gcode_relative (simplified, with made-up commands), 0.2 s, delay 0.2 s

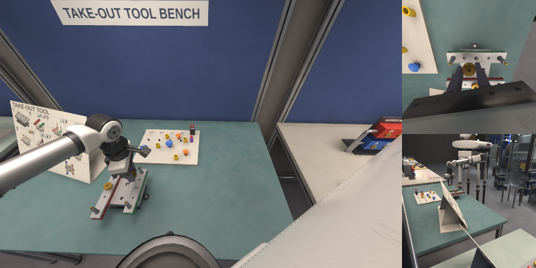R 616 36 142, 0 0 -100, -95 32 0, 29. Base. Camera 241 -40 628, 62 -35 -70, -49 -87 0

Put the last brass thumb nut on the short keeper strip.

G91 G1 X-2.1 Y1.3 Z-10.4 A0.2 B0.1 C1.3 S0.4
